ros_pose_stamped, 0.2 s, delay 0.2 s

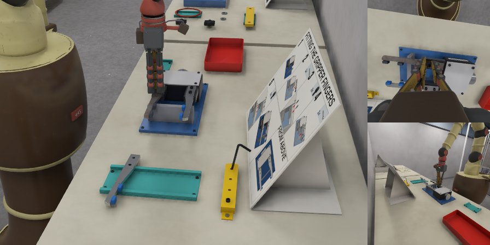R 453 37 90, -1 0 -100, -39 92 0, 16. Base. Camera 984 -1097 691, -32 80 -50, 93 36 -1
pose: {position: {x: 0.4531, y: 0.0369, z: 0.0899}, orientation: {x: 0.198, y: -0.980, z: 0.001, w: 0.003}}
gripper: {position: 0.0160}
base: {forward: 0.0000, left: 0.0000, turn_left: 0.000}

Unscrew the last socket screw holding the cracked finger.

pose: {position: {x: 0.4535, y: 0.0376, z: 0.0899}, orientation: {x: 0.198, y: -0.980, z: 0.001, w: 0.003}}
gripper: {position: 0.0070}
base: {forward: 0.0001, left: -0.0002, turn_left: 0.000}
